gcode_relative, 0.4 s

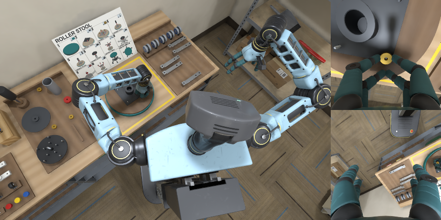R 376 -304 1192, 0 0 -100, 0 100 0, 112, tips 19 -66 131, 19 66 131, -19 66 131, -19 -66 131. L 462 128 848, 0 0 -100, 67 -74 0, 20, tips 19 18 130, 19 -18 131, -19 -7 127, -19 6 127. Base. Camera -24 165 1861, 33 -14 -93, -16 -98 9

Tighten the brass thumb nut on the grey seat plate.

T2 G91 G1 X-0.4 Y15.6 Z-0.2 A-0.1 B0.0 C-51.8 S4.8
T2 M100 (thumb) 0.2 1.3 0.6
